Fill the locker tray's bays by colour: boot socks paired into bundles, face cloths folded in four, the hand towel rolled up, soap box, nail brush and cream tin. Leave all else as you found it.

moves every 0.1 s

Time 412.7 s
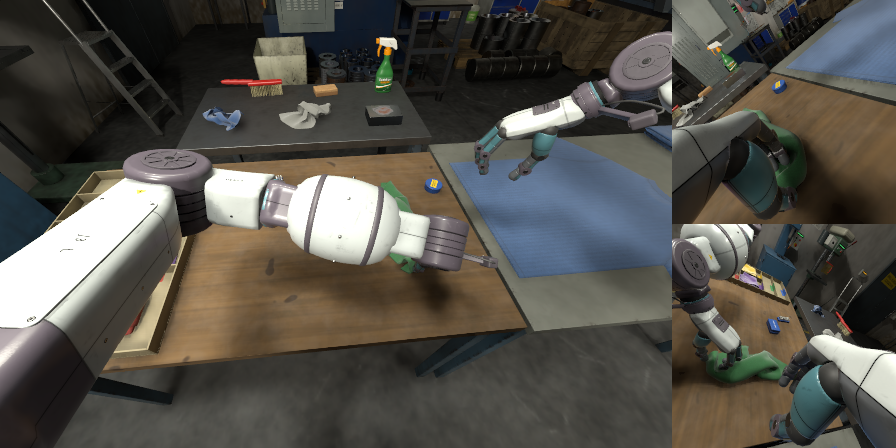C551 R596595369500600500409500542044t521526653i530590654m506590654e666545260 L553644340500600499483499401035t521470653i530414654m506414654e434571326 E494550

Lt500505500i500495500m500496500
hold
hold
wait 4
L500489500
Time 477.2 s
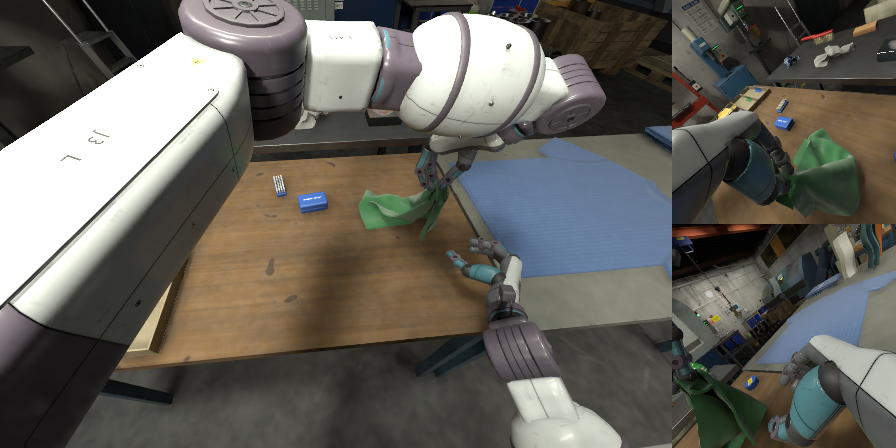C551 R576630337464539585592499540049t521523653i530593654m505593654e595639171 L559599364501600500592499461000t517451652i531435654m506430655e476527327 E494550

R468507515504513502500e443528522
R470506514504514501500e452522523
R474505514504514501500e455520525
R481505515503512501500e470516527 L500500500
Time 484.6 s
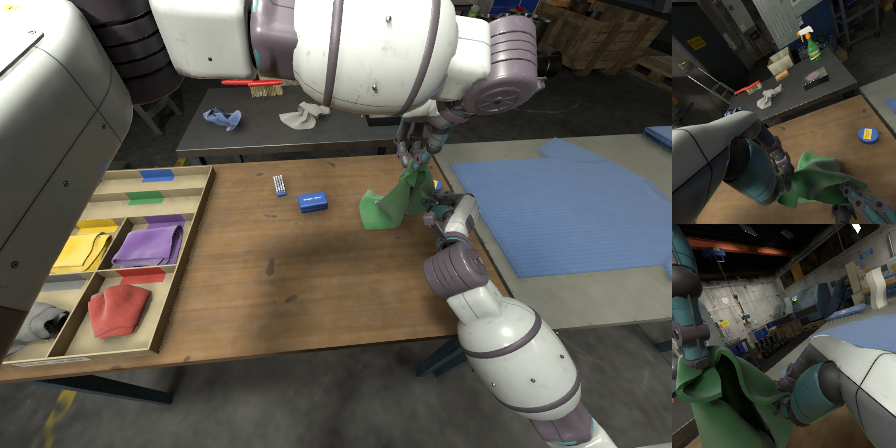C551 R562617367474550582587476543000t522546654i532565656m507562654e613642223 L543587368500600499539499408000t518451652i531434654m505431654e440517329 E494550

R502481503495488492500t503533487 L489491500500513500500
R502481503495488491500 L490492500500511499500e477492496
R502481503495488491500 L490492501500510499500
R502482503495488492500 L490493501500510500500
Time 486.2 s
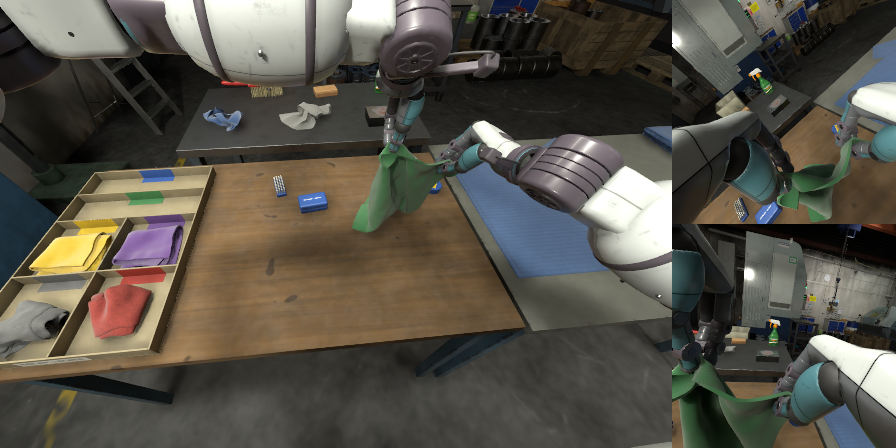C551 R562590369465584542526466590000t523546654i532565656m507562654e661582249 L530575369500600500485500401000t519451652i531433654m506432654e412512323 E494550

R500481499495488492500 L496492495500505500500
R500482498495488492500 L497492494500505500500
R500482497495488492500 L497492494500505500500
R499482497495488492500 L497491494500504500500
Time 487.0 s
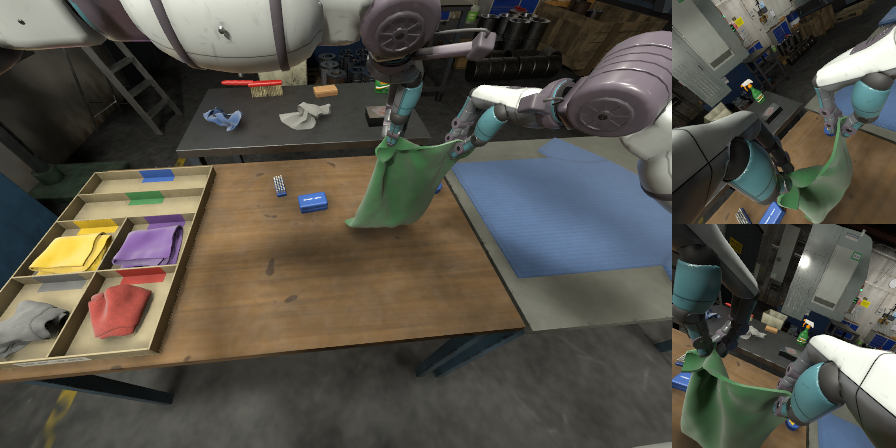C551 R562576366477595520487477597000t523546654i532565656m507561653e663567260 L528568364500600500472500404000t520451652i531433654m506432654e405510320 E494550

R498478495495488492500 L498488492500504500500
R500477493495488492500 L499488491500504500500e494492496
R500476491496489492500 L499487489500504500500
R501474489496491493500 L499485487
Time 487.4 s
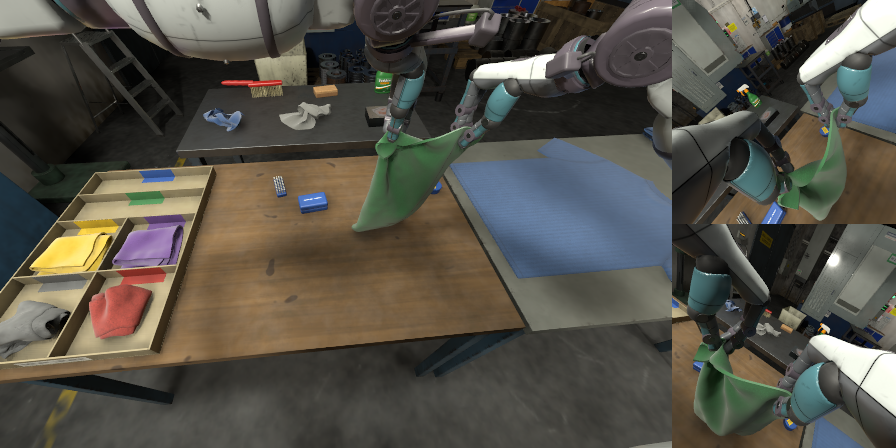C551 R562567363486598511470485594000t523546654i532565656m507561653e660565267 L527564360500600500466500406000t520451652i531433654m506433654e403508318 E494550

R501474486496492494500 L499483483
R502471483496492494500 L500478481
R502471480497492494500 L501475478e499483494
R502469478497492494500 L501473476e500480493
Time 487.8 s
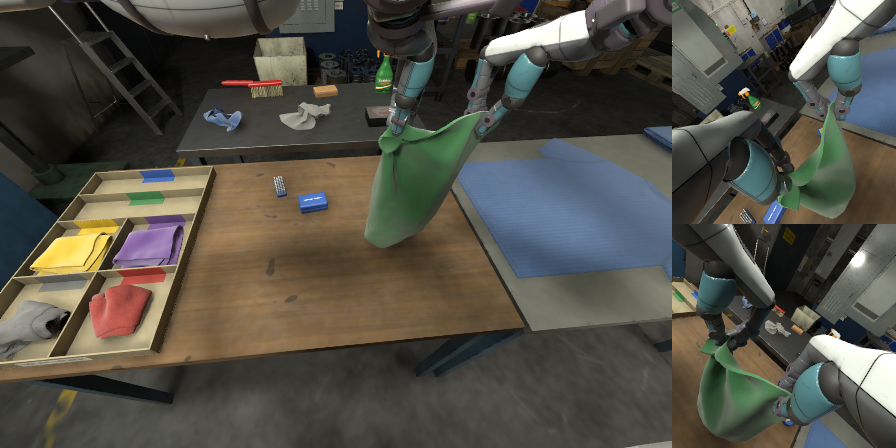C551 R563556356493600505458493591000t524546654i532565656m507561653e659562272 L527555353500600500466500406000t520451652i531433654m506433654e402503316 E494550

R502470477496493494500 L501471475e501479492
R501472480497494495500e495489514 L501474478e501482493
R499481485497496497500e496491511 L500482484e501488495
R500488493498498498500 L500490492
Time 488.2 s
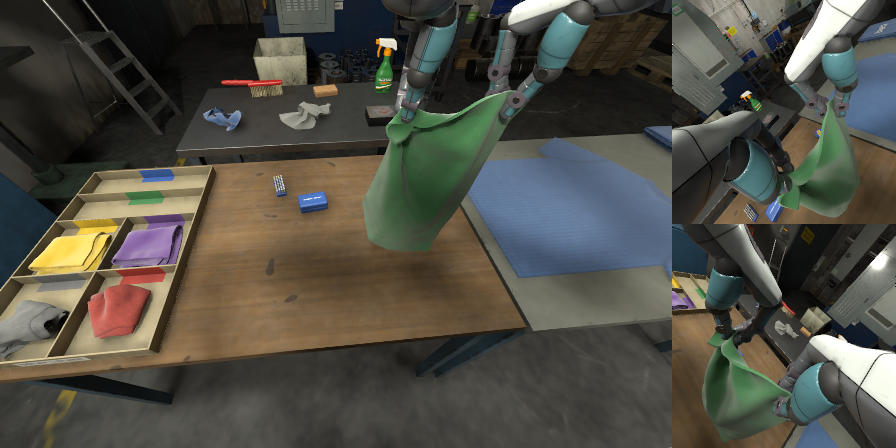C550 R564545348499600502451498587000t524546654i532565656m507561653e657557277 L527545344500600500466500406000t520451652i531433654m506433654e402495314 E494550

R500497498 L500498497
hold
hold
hold
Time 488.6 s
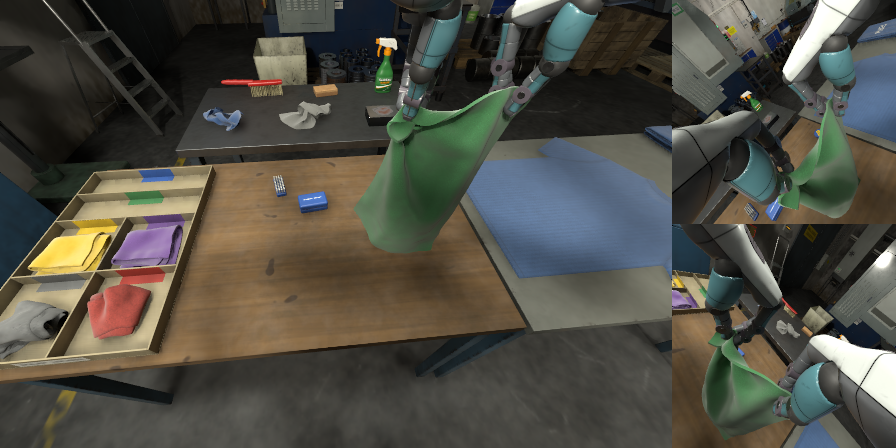C551 R564544347500600500450500587000t524546654i532565656m507561653e657556278 L527544343500600500466500406000t520451652i531433654m506433654e402494313 E494550

hold
hold
hold
hold
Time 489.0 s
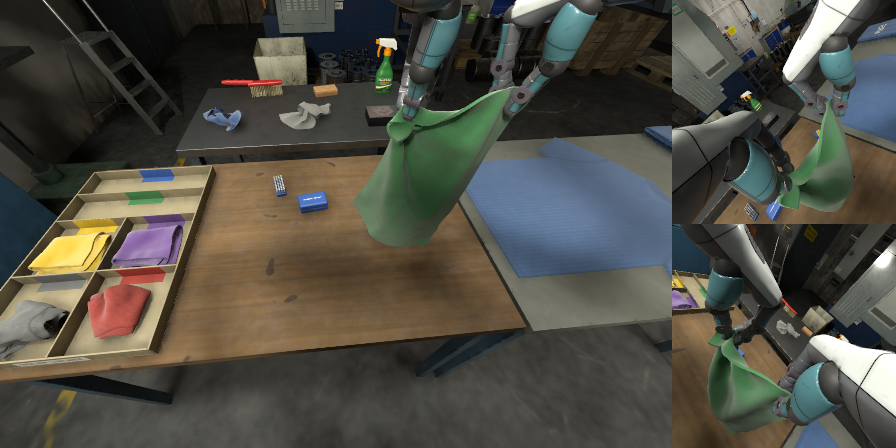C550 R564544347500600500450500587000t524546654i532565656m507561653e657556278 L527544343500600500466500406000t520451652i531433654m506433654e402494313 E494550

hold
hold
hold
hold
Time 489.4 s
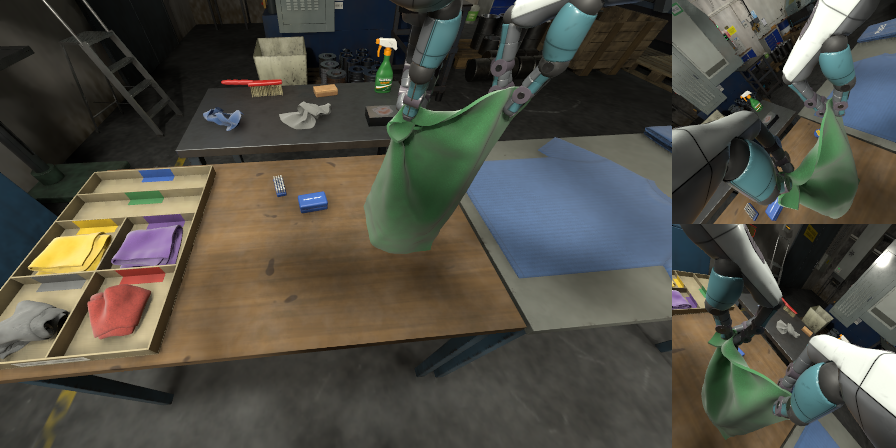C551 R564544347500600500450500587000t524546654i532565656m507561653e657556278 L527544343500600500466500406000t520451652i531433654m506433654e402494313 E494550

hold
hold
hold
hold
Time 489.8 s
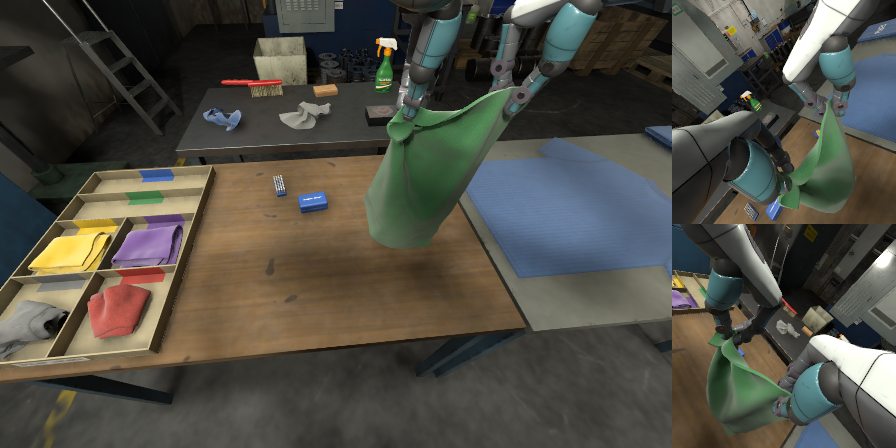C551 R564544347500600500450500587000t524546654i532565656m507561653e657556278 L527544343500600500466500406000t520451652i531433654m506433654e402494313 E494550

hold
hold
hold
hold
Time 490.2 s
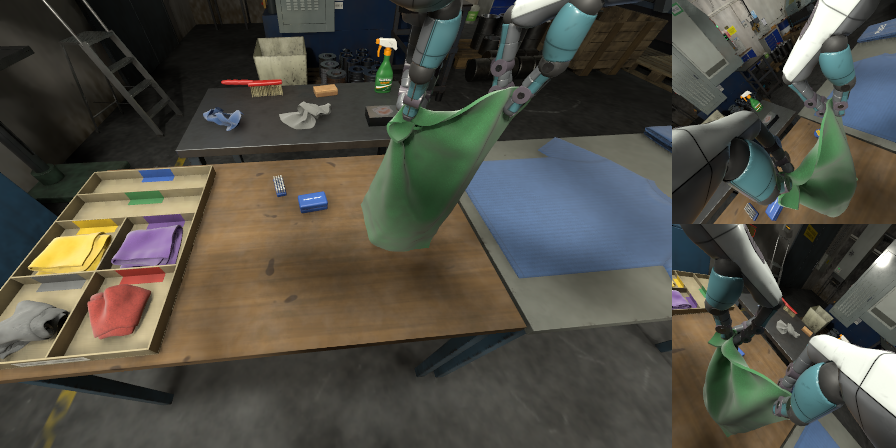C551 R564544347500600500450500587000t524546654i532565656m507561653e657556278 L527544343500600500466500406000t520451652i531433654m506433654e402494313 E494550

hold
hold
hold
hold
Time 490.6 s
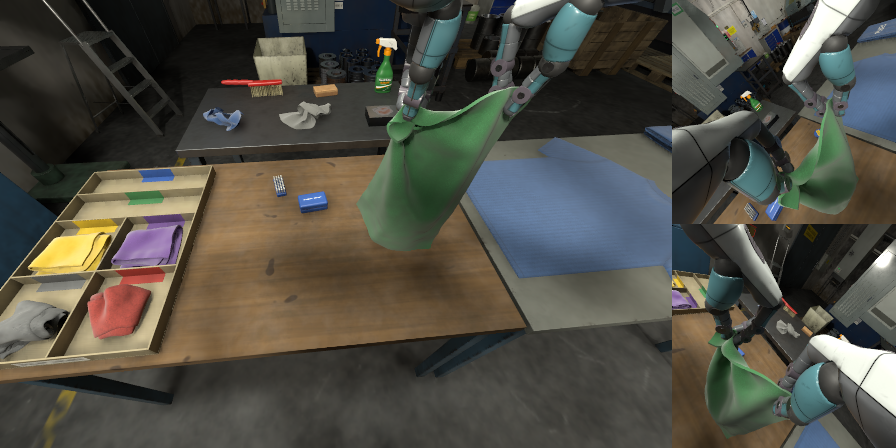C551 R564544347500600500450500587000t524546654i532565656m507561653e657556278 L527544343500600500466500406000t520451652i531433654m506433654e402494313 E494550

hold
hold
hold
hold
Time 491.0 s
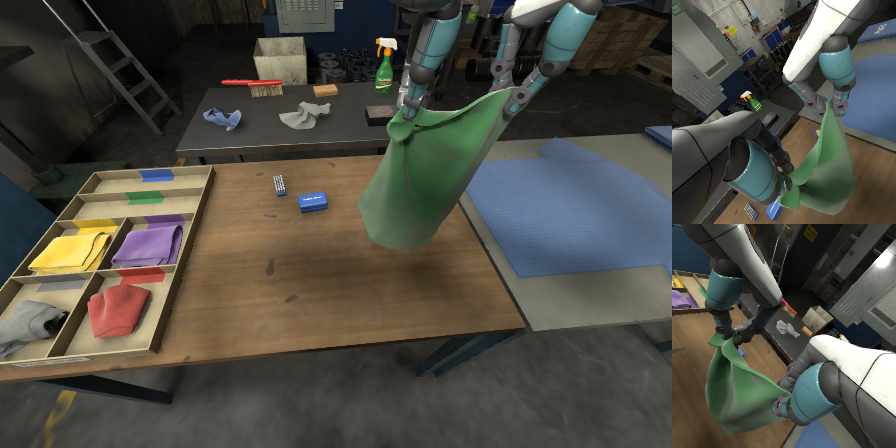C551 R564544347500600500450500587000t524546654i532565656m507561653e657556278 L527544343500600500466500406000t520451652i531433654m506433654e402494313 E494550

hold
hold
hold
hold
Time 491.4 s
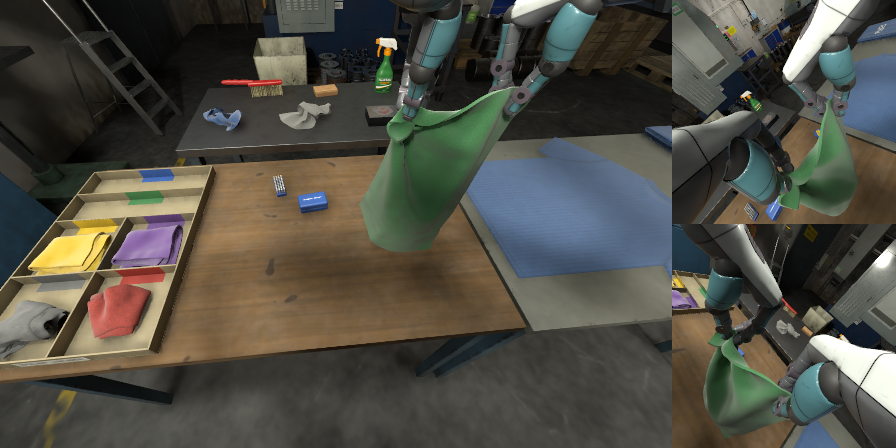C551 R564544347500600500450500587000t524546654i532565656m507561653e657556278 L527544343500600500466500406000t520451652i531433654m506433654e402494313 E494550

hold
hold
hold
hold
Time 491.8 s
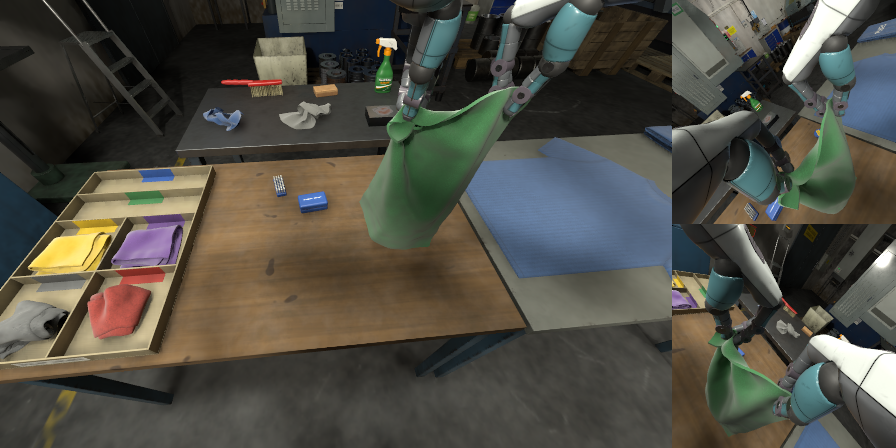C551 R564544347500600500450500587000t524546654i532565656m507561653e657556278 L527544343500600500466500406000t520451652i531433654m506433654e402494313 E494550

hold
hold
hold
hold
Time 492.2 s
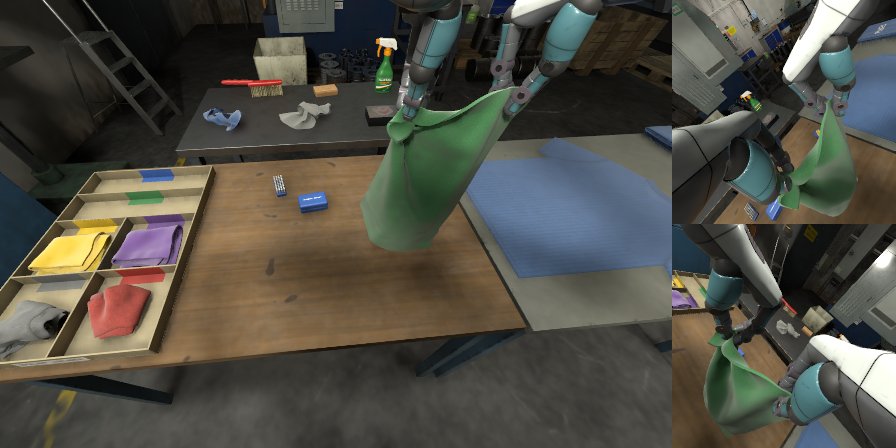C551 R564544347500600500450500587000t524546654i532565656m507561653e657556278 L527544343500600500466500406000t520451652i531433654m506433654e402494313 E494550

hold
hold
hold
hold
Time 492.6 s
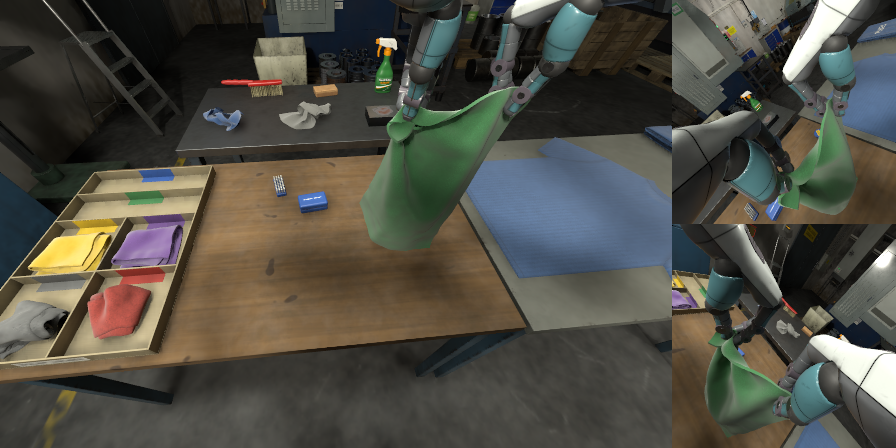C551 R564544347500600500450500587000t524546654i532565656m507561653e657556278 L527544343500600500466500406000t520451652i531433654m506433654e402494313 E494550

hold
hold
R499500508 L500500508500499499500
R499500516 L500500518500498498500
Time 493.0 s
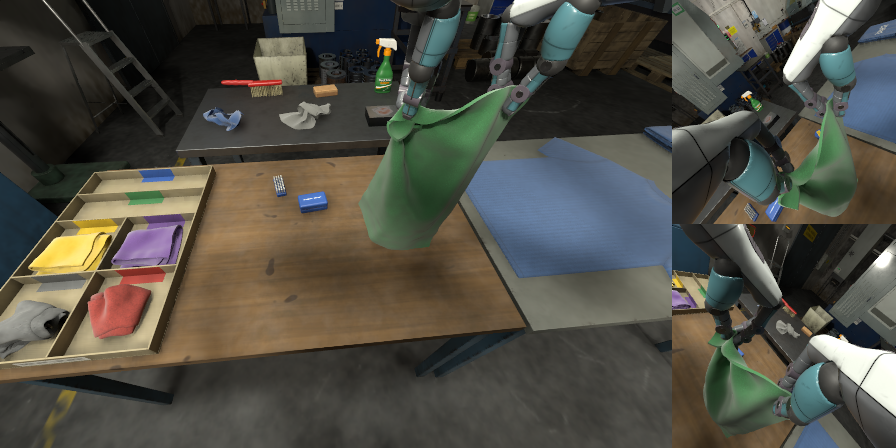C550 R564544349500600500450500587000t524546654i532565656m507561653e656557279 L528544345501600500467500406000t520451652i531433654m506433654e402495314 E494550

R499501527500499500500 L500501530500496497500
R500501534 L499502537500495496500e500509504
R499500537500499500500 L498501539500495495500e500508503
R499499537 L498499538500495495500
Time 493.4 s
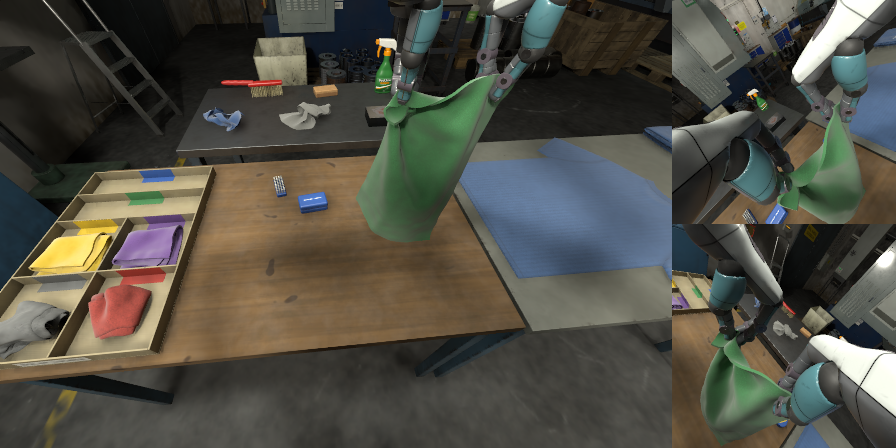C551 R564544360500600500449500586000t524546654i532565656m507561653e651559286 L528545357505600499472501404000t520451652i531433654m506433654e402499315 E494550

R498500536501499500500 L497500538500494495500
R498498537 L498499538500494495500
R499499538501499500500 L498500537500494495500e503508504
R499500538 L498501536500494496500e504507504
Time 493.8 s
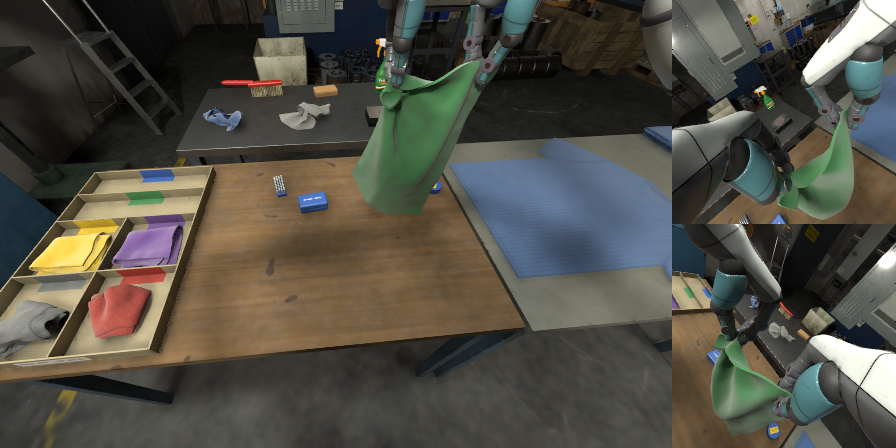C551 R563544377500600499448501585000t524546654i532565656m507561653e644560296 L527544374512599499481501402000t519451652i531433654m506432654e404503317 E494550

R500500537 L497500537501494496500e505506504
R500499537501499500500 L497499537501494495500e506508505
R501499538 L497499538501495495500e506508505
R500501538 L497501538500495495500e508509506
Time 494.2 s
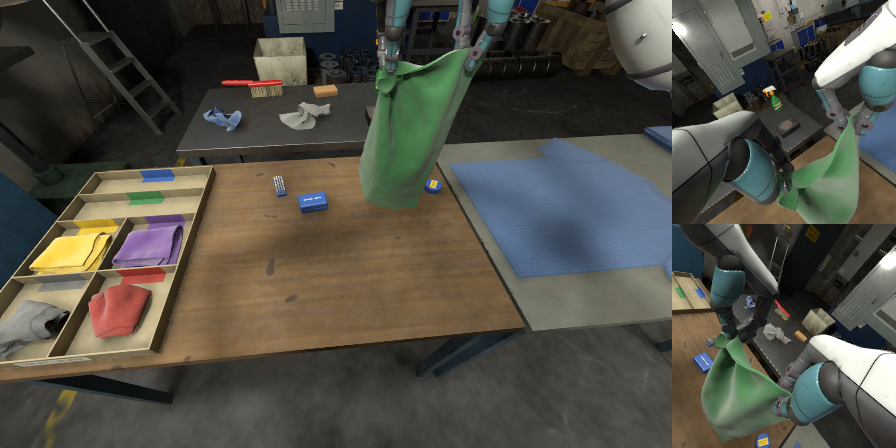C550 R563544393500600499447501585000t524546654i532565656m507561653e637560304 L526544390518598500489502401000t519451652i531433654m506432654e406506319 E494550

R500500538 L498501539500494495500e510508507
R499500537501499500500 L500501538500494495500e512508507
R497499536 L501501537501494495500e512508507
R497500536 L499500536501494495500e512507506
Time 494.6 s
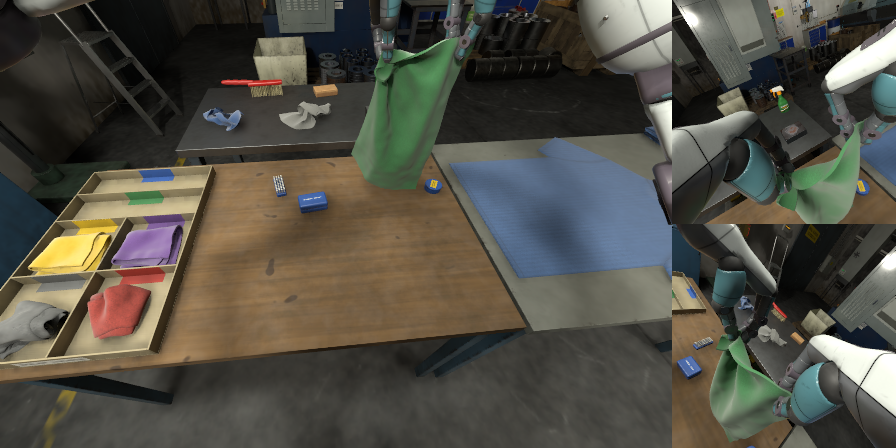C551 R563543407499600499446501584000t524546654i532565656m507561653e629558312 L526544405525597501497501400000t519451652i531433654m506432654e411508321 E494550

R497500536 L498500537501494495500e512508506
R499499535501499500500 L497499538500494495500e515506506
R500501529 L498502532500495496500
R501497523 L499498524501497497500
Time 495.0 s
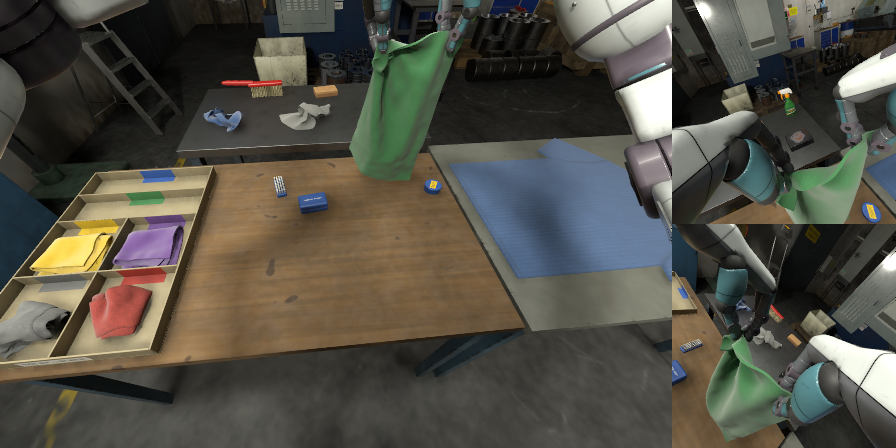C551 R562544421499600499445500584000t524546654i532565656m507561653e621555318 L526545419530595502504501400000t519451652i531433654m506432654e417512324 E494550

R500501512 L500503511501498499500
hold
hold
hold
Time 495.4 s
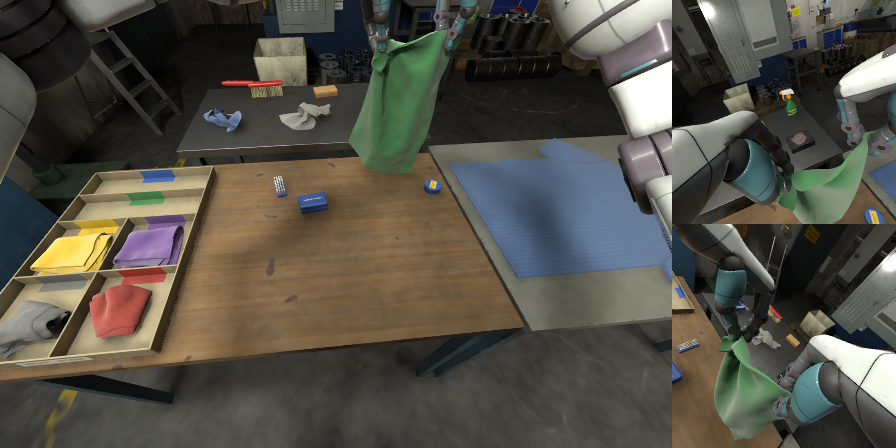C550 R562544423499600500445500584000t524546654i532565656m507561653e619554320 L526545421531595503505501400000t519451652i531433654m506432654e418513325 E494550

hold
hold
hold
hold
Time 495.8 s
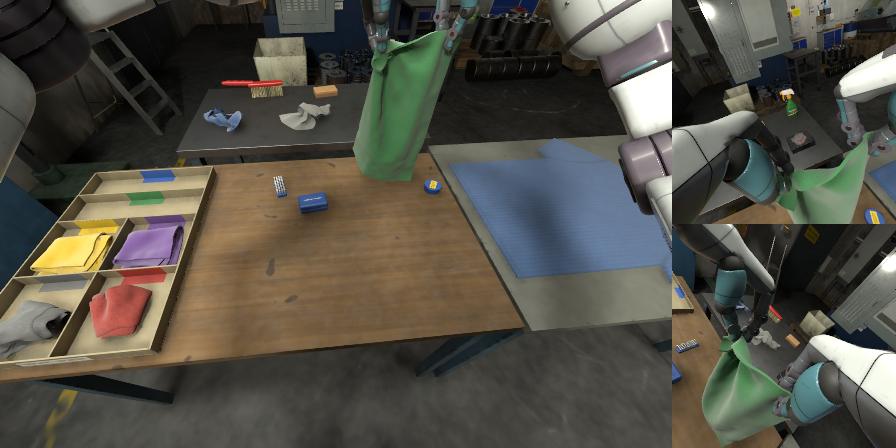C551 R562545423499600500445500584000t524546654i532565656m507561653e619555320 L526545421531595503505501400000t519451652i531433654m506432654e418513325 E494550

hold
hold
hold
hold
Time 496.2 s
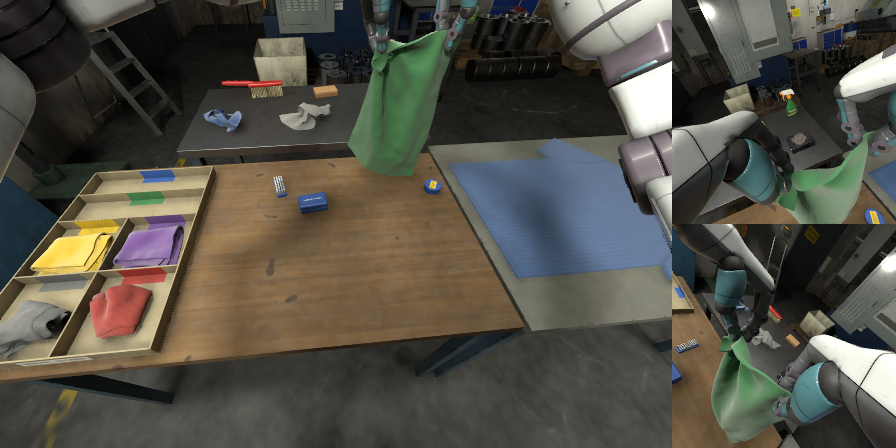C550 R562544423499600500445500584000t524546654i532565656m507561653e619555320 L526545421531595503505502400000t519451652i531433654m506432654e418513325 E494550

hold
hold
hold
hold
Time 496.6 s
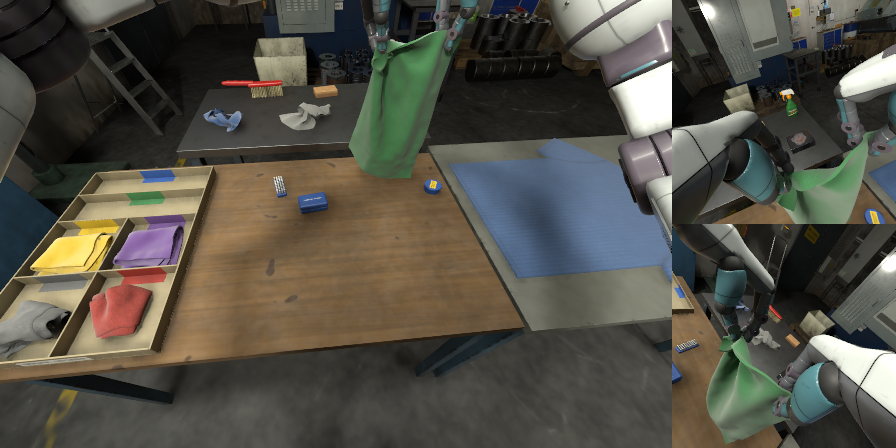C551 R562545423499600500445500584000t524546654i532565656m507561653e619555320 L526545421531595503505501400000t519451652i531433654m506432654e418513325 E494550

hold
hold
hold
hold
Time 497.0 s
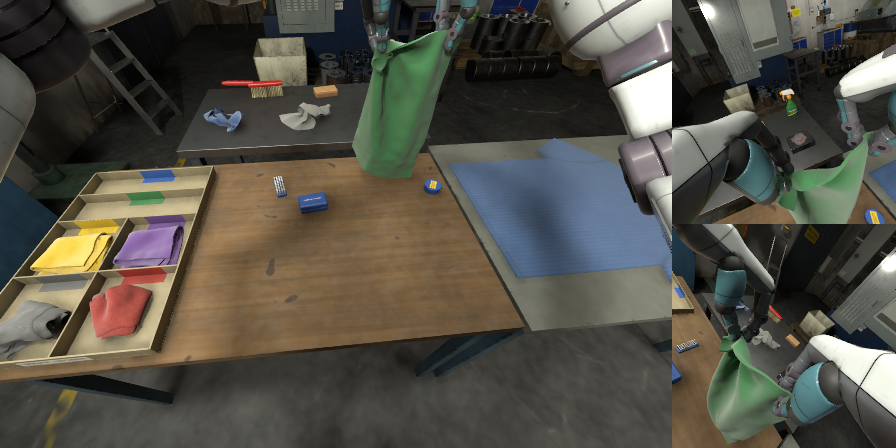C551 R562545423499600500445500584000t524546654i532565656m507561653e619555320 L526545421531595503505501400000t519451652i531433654m506432654e418513325 E494550

hold
R500507499e501509501 L500506498e497508502
R501515497 L500514496e496512502
R502524494 L499526494e492514501
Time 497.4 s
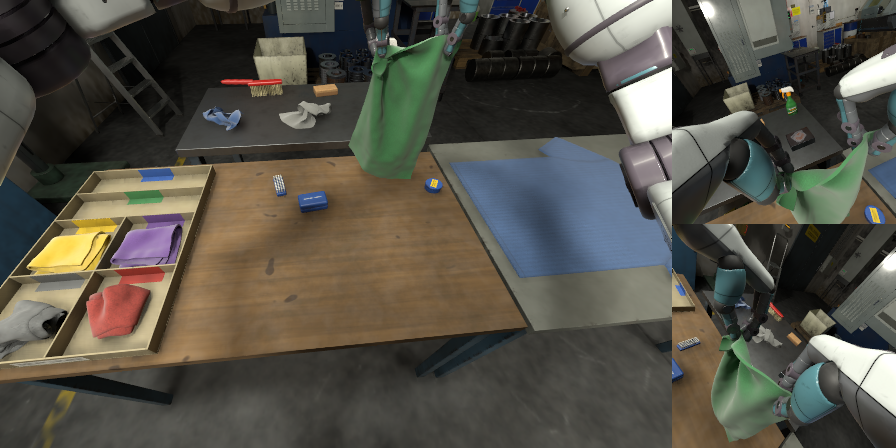C550 R562547421500600500445500584000t524546654i532565656m507561653e620556319 L526548420531595503505501400000t519451652i531433654m506432654e417515325 E494550

R502522493 L500525494
R502530488 L500534490
R500530487 L503532488
R502529485 L502528486
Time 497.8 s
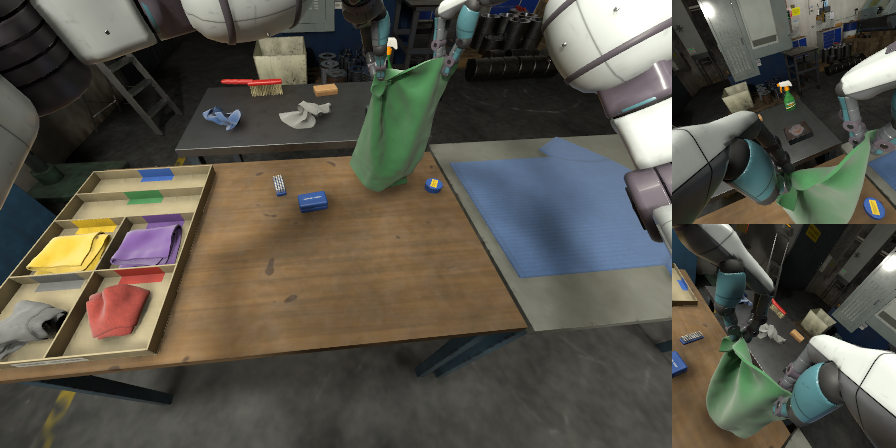C551 R563558417500600500445500584000t524546654i532565656m507561653e625563314 L526559416531595503505502400000t519451652i531433654m506432654e414520325 E494550

R502531483 L501528484e490511499
R502529480 L501527482e490509498
R501527478 L503527480e491510498
R502523477 L504523479e492509498
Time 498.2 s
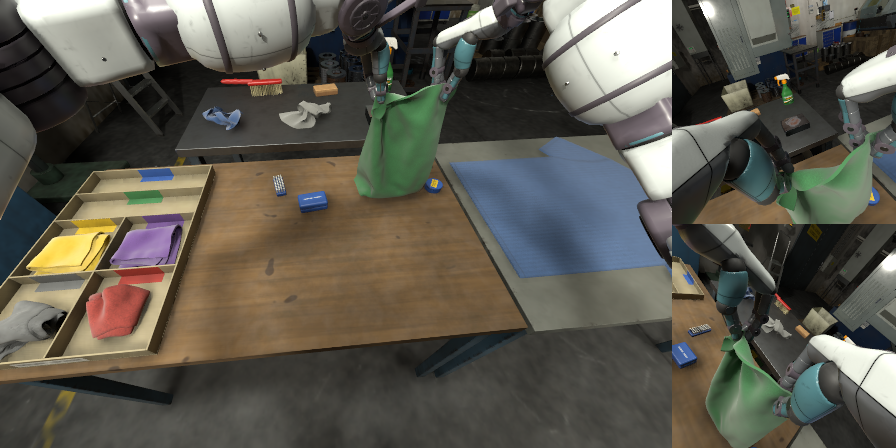C551 R564569409500600501446499584000t524546654i532565656m507561653e631570306 L527570408531595504505502400000t519451652i531433654m506432654e410524324 E494550

R503527475 L503527477499500500500e492512499
R503527474 L504526476e492511499
R502526473e520509474 L505524474e493510498
R502525472 L505523473e494510498
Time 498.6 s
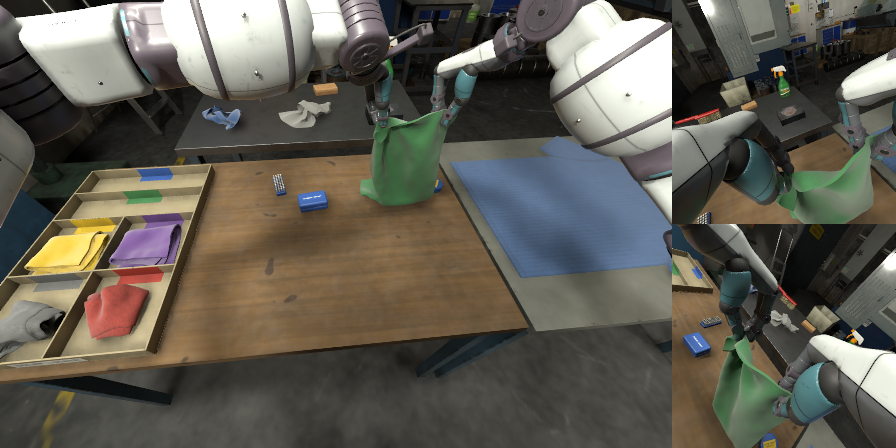C551 R565579398500600500446500584000t524546654i532565656m507561653e639575296 L529580398531595503505502400000t519451652i531433654m506432654e406528323 E494550

R502522471 L503523472e493510498
R501525472 L500526473e492512498
R502526474 L499526474e492513498
R502525476 L500524476e493511498
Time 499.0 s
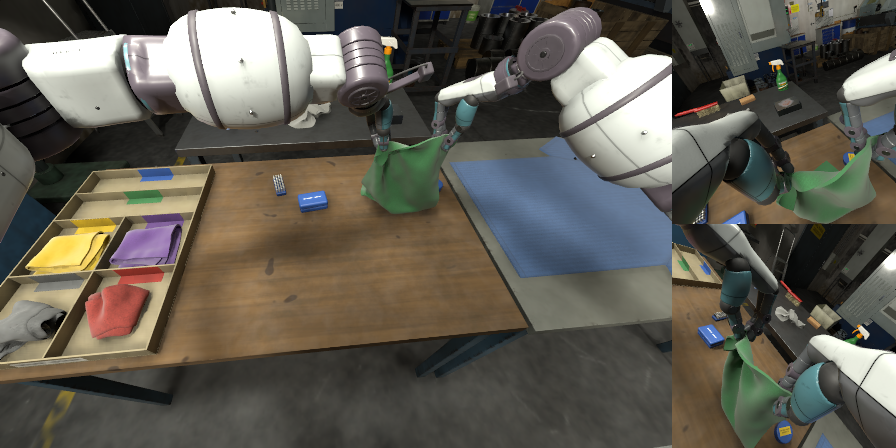C551 R565589387500600500446499584000t524546654i532565656m507561653e646577285 L529589387531595503505502400000t519451652i531433654m506432654e403532322 E494550

R502527475500500500500 L501527476501501501500e495513498
R503527476501501501500 L503526477502501501500e497513499
R503525477501502501500 L504524477503501501500e499512499
R502528476501502501500 L503528477503501502500e500515500
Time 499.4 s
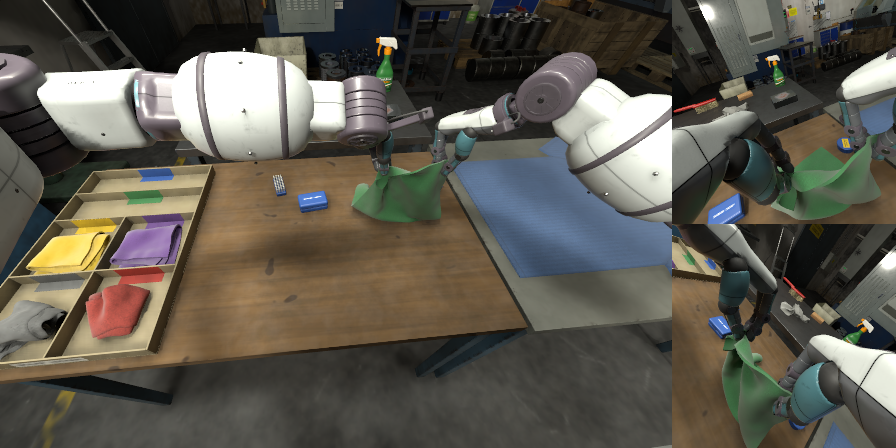C550 R566600378499600502447498585000t524546654i532565656m507561653e653578274 L530601378530595506504505400000t519451652i531433654m506432654e402538322 E494550

R502525477501502501500 L503524479504501502500e500514500
R502527476501502501500 L502527479503501501500e501516500
R501526476501502501500 L502526478503501501500e501516500
R502525476501502501500 L501526478503501501500e501516499
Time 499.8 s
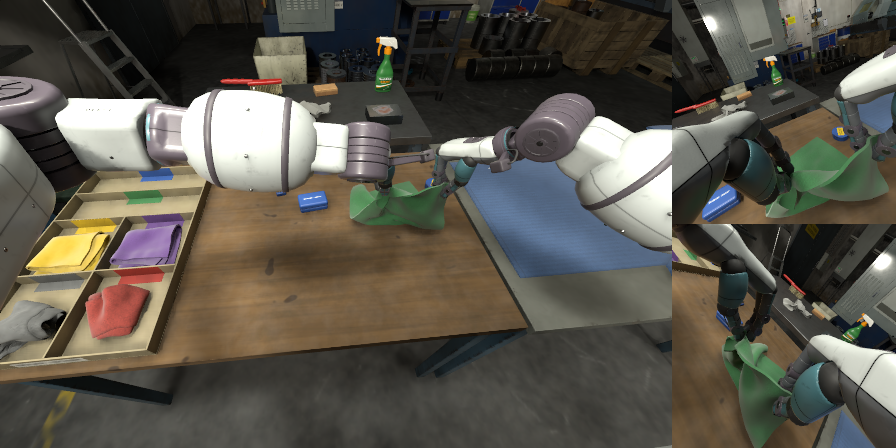C551 R567610368498600504450496586000t524546654i532565656m507561653e659575263 L530611370528595511503510401000t519451652i531433654m506432654e402544322 E494550

R503527476501502501500 L500527476503501502500e501517499
R503527477502502501500 L501525476504501502500e503517499
R502527475 L503525475504501502500e505518500
R502525475501502501500 L505524475503501501500e507518501
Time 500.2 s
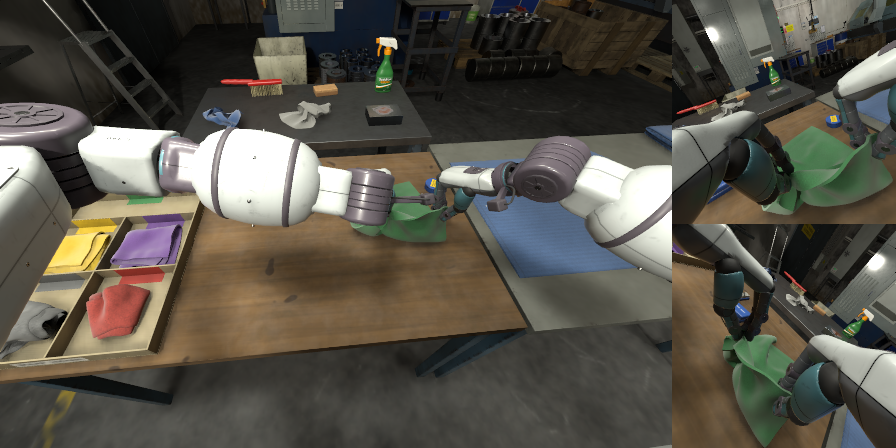C550 R568622358497600506452493587000t524546654i532565656m507561653e664571253 L531621360526595515501516401000t519451652i531433654m506432654e403551322 E494550

R503524475501502501500 L504524475503501501500e507518501
R502523476501502501500 L503523475503501501500e507518500
R503521476501502500500 L503521474503501501500e507517500
R502522474501501500500 L503521473502500501500e508518500
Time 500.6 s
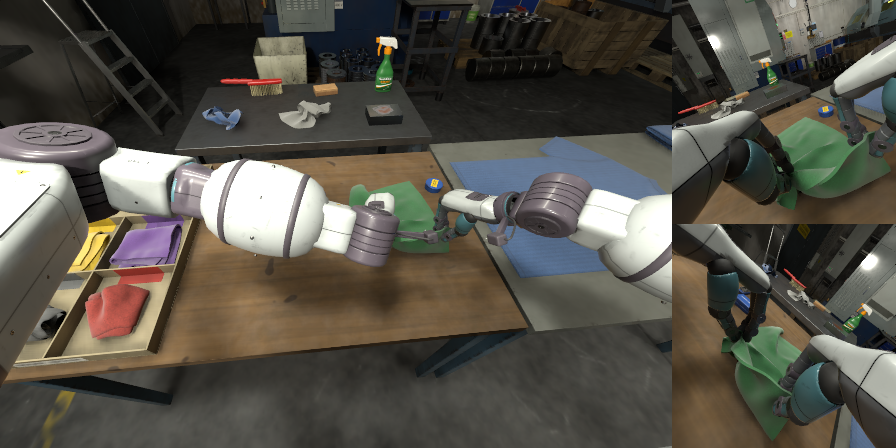C550 R569630348497600508455492589000t524546654i532565656m507561653e667563246 L532630350525595519500520402000t519451652i531433654m506432654e405558321 E494550

R502523472 L504521472e509519499
R503521472 L503519471e508518499
R503519471 L502518471e508517498
R502515475 L502516475e507515499
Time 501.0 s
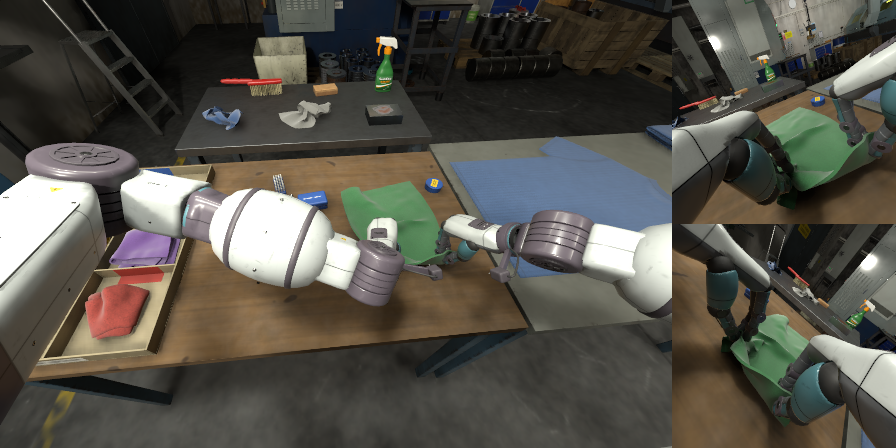C551 R569639337497600508455491589000t524546654i532565656m507561653e670555241 L533638338525595519500520402000t519451652i531433654m506432654e408566321 E494550

R501509482 L502510484
R500506491 L501507491
hold
hold
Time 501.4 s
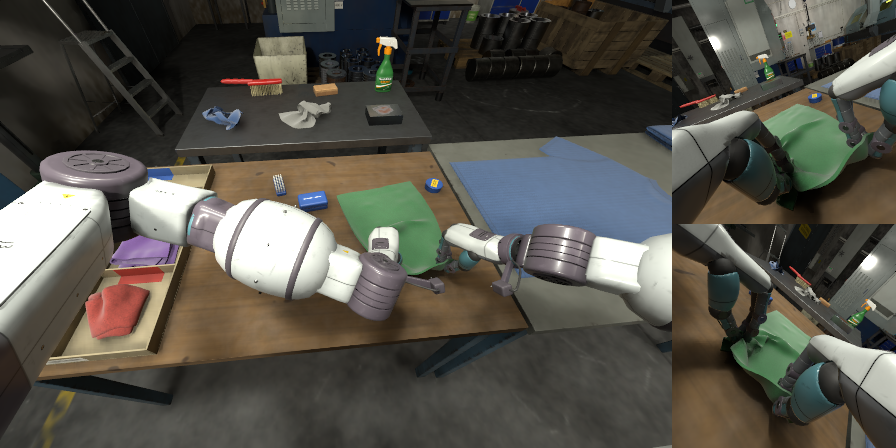C551 R569640334496600508455491589000t524546654i532565656m507561653e670551240 L534640335525595519500520402000t519451652i531433654m506432654e410569321 E494550

R500500500
hold
Lt505477491i498516493m501508496
L499500500t504487496i498508497m501503498
L499499499t502500500i499498500m500498500
L498499499t502508501i499492500m500493500
